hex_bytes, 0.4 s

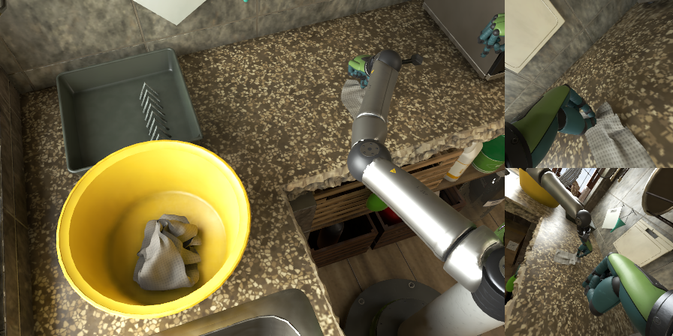R 630 847 880, -26 97 5, -96 -26 12, 0, tips 22 44 81, 17 47 124, 6 43 74, -10 41 67, -22 39 60. L 336 1013 927, -1 100 3, 21 3 -98, 0, tips 15 -38 125, 18 -51 125, 6 -45 63, -10 -42 57, -22 -42 51. Camera 1073, -1 86 52, 100 1 0

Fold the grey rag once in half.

800800800800800800FFF80080080080080080080080080080080080080080080080AA327F87EA8087D1FFF8008008008008008008008008007FF7F27F2800800800
